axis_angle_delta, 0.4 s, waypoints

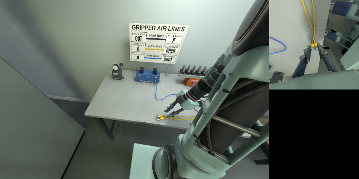R 309 -34 68, -9 39 -92, -97 -26 -2, 27. Base. Camera -2 146 607, 67 10 -74, 14 -99 0

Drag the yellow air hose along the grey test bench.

position: -0.4 -2.3 -3.7; rotation: -0.09 -0.02 -1.00 13.7; gripper: 2.7
